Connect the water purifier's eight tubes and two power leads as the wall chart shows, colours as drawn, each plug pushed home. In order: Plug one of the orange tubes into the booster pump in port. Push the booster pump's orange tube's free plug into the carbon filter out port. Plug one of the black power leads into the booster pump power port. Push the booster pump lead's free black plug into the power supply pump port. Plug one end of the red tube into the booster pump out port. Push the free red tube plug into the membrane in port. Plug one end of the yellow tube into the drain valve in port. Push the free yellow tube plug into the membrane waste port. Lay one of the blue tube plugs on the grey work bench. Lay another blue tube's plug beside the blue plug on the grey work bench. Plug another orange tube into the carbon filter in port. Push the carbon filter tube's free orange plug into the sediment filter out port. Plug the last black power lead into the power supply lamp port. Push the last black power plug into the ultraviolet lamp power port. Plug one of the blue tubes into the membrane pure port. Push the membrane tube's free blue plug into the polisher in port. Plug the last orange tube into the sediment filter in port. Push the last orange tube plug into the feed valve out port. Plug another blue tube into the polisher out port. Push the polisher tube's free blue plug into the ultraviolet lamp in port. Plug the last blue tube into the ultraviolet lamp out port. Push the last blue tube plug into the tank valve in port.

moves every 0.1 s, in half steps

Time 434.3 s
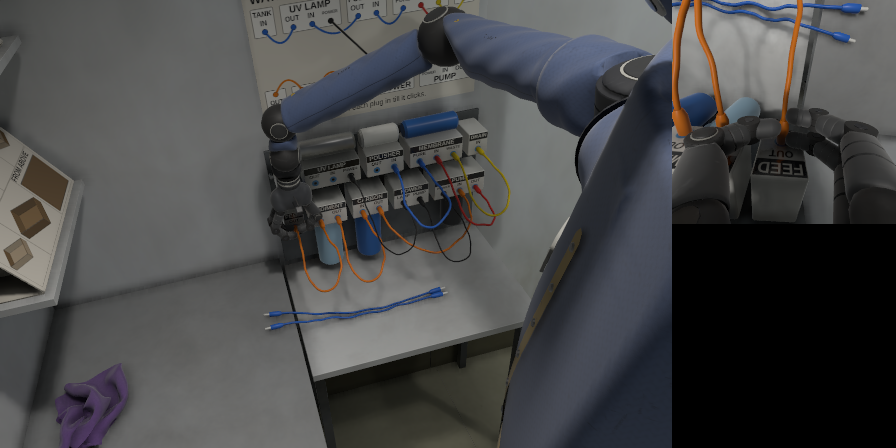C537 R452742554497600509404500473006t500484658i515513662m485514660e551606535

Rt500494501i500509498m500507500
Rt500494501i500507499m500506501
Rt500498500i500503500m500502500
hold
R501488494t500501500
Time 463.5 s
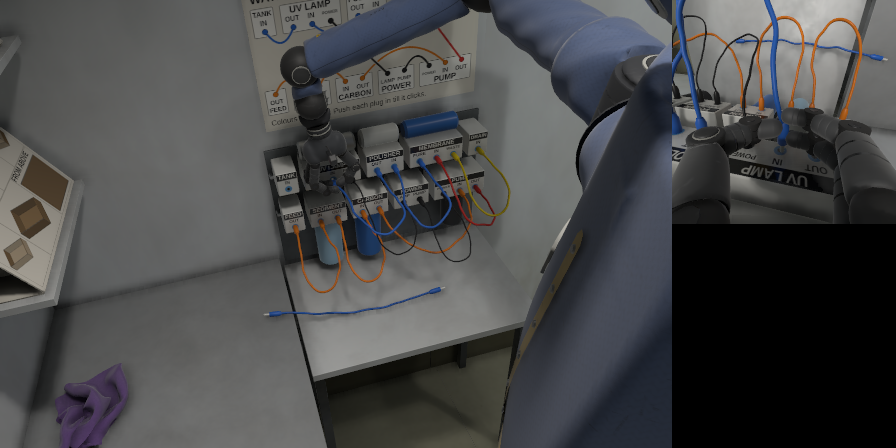C537 R483708556514599510404516476001t500486659i515506662m485513661e571581540

hold
hold
hold
R503500498503502501500
R504504500506504501500
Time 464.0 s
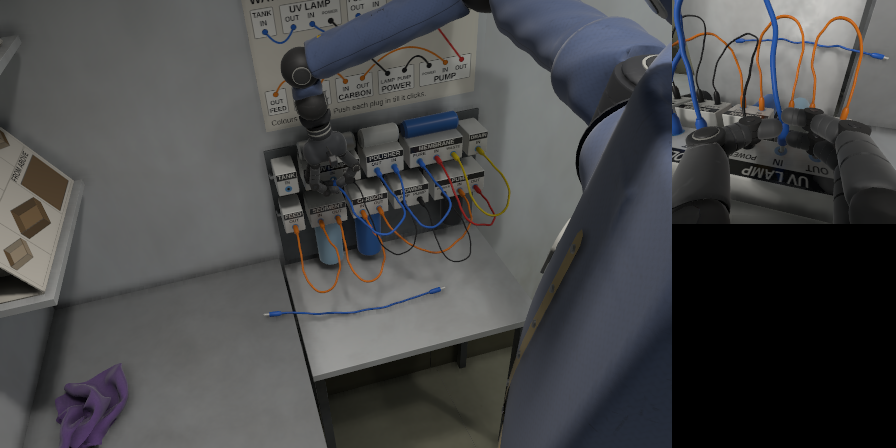C537 R483708556513598511404516476001t500486659i515506662m485513661e571581540

R506502501
R504500502
R499500503
R499500503
R499498503
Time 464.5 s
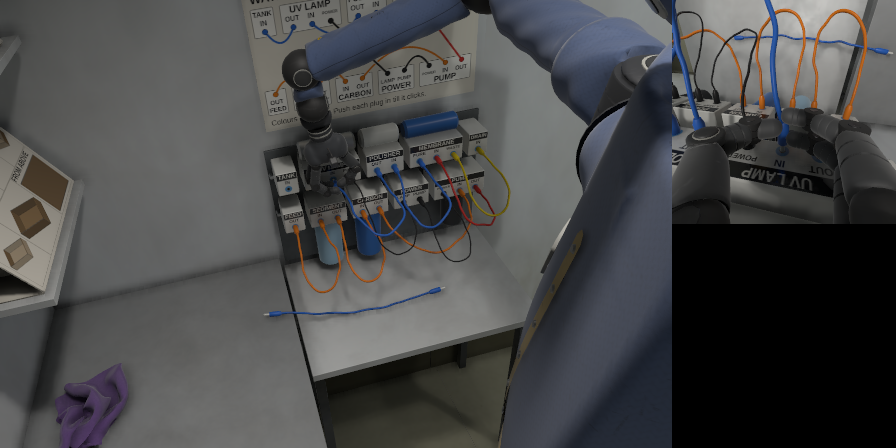C537 R483709557513598512404516478001t500486659i515506662m485513661e571582540

R499496503
R501494502
R499496503
R499496506
R498496508
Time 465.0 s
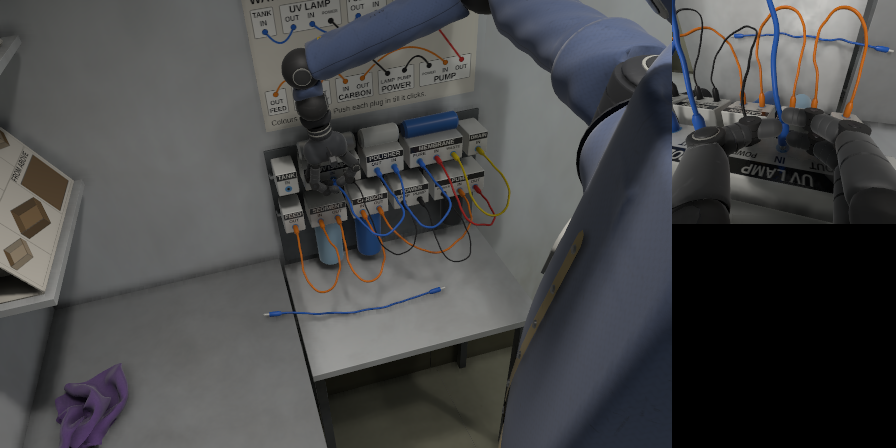C537 R483709559513598512404516478001t500486659i515506662m485513661e571582540

R498496508
R498494508
R497494511
R497496514
R497496514
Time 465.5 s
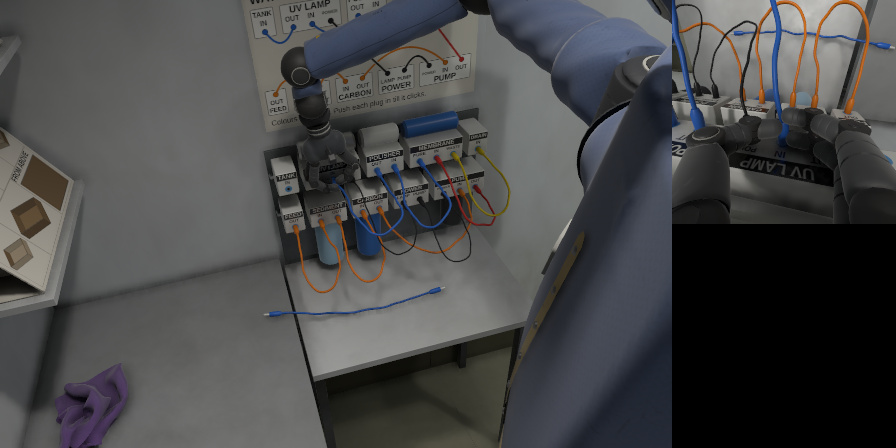C537 R483709561513598512404516477001t500486659i515506662m485513661e570582540

R497496514
R501496497
hold
R502496499
hold
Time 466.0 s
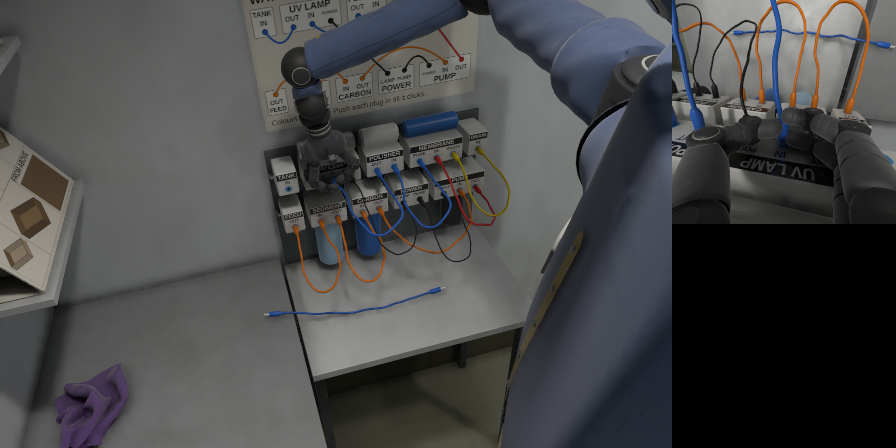C537 R483709561513598513404516478001t500486659i515506662m485513661e571582540

hold
hold
R502496496
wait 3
Ri500485489m500486492
Rt500512492i500489491m500488493
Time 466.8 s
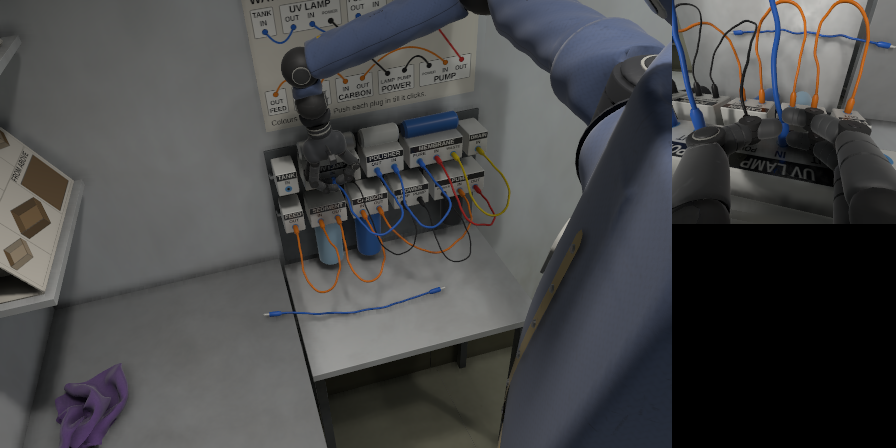C537 R483709561513598513404516478001t500486659i515506663m485514661e571582540

Rt500504496i500500496m500496496
Rt500495499i500511498m500504498
Rt500493501i500511497m500505500
Rt500492501i500509496m500506500
Rt500496501i500505499
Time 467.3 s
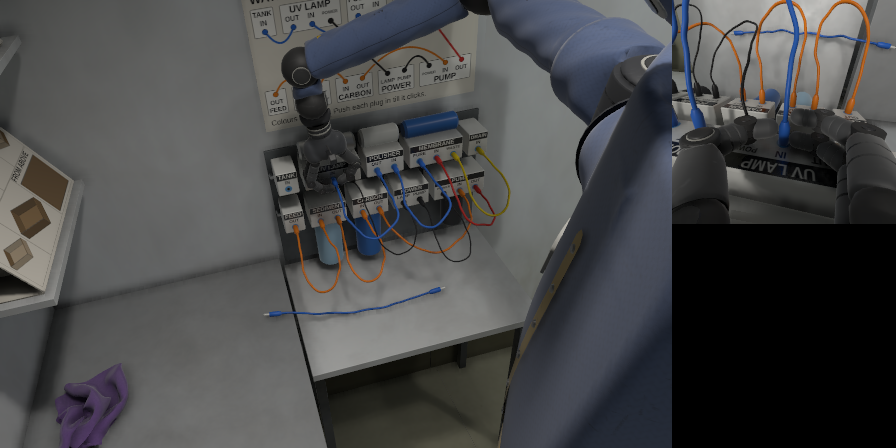C537 R483709561513598513404516478013t500481658i515517661m485517660e571582540

Rt500499500i500501500m500501500
hold
R497482492
R496464482
R485464457500494500500
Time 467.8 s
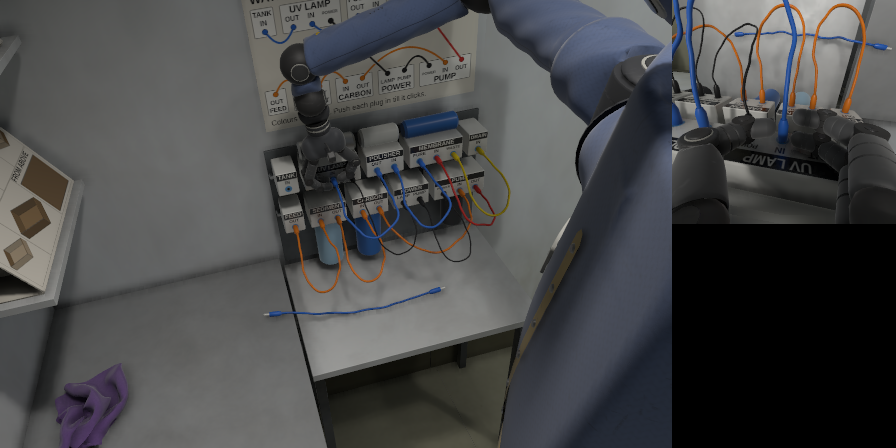C537 R482707560513598512404516478017t500479659i515519660m485519660e571581540

R474484429497486499500
R462502406494474499500e458502493
R453512390492464498500e447502491
R449516388487458498500e443504488
R447518389486452500500e442508487
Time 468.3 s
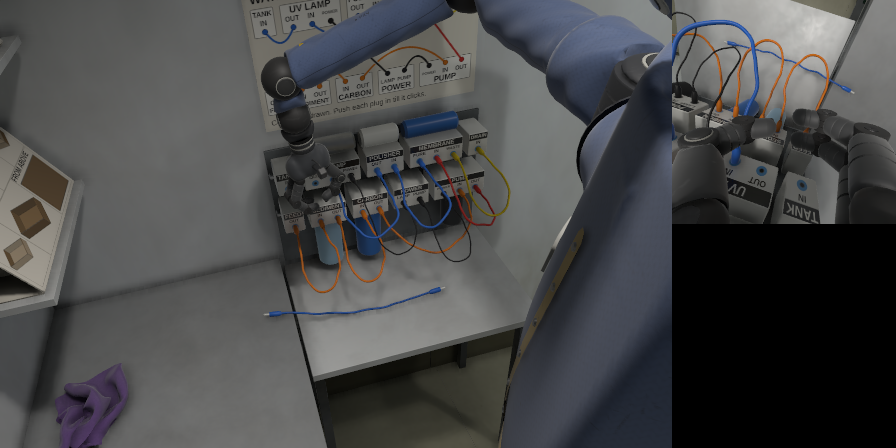C537 R473706537511599511412515456017t500479659i515519660m485519660e561580538

R444530398487446501500e438512484
R441548409488444503500
R445576438488444503500
R450598472488444503500
R456610501487444506500e454554486
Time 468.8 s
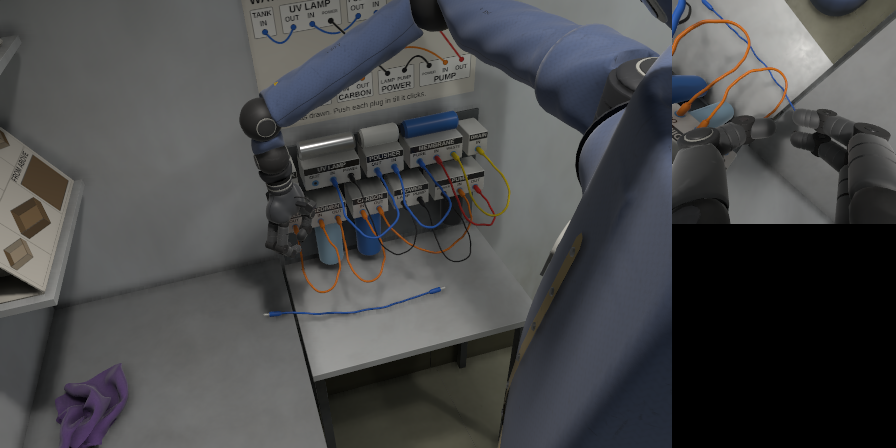C537 R455724515507600503450506414017t500479659i515519660m485519660e543588533

R462612519488444507500
R459604521491448508500
R450600517494452509500
R435588510495458508500e434554461
R432574500497468507500e425548455
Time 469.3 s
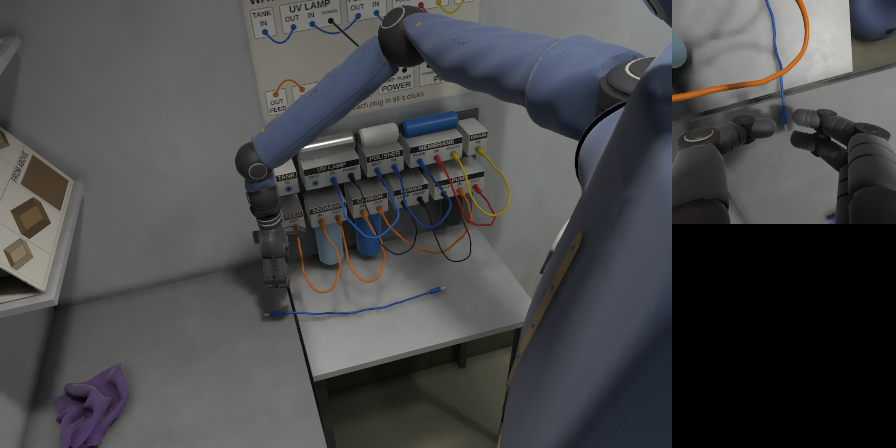C537 R441753519503600496495496400017t500479659i515519660m485519660e527602525

R437560497500478507500
R452552499499486506500
R472542501500494504500
R487536498
R499520498
